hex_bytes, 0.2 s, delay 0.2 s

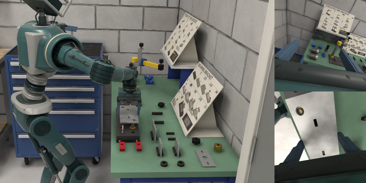R -17 678 1443, -1 100 -1, 100 1 9, 90. L -403 393 2126, 99 12 11, 12 -8 -99, 110. Base. Camera 750, 1 36 93, 100 -4 0

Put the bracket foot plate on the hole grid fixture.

7FA802808800800800463800800800800800800000800800800
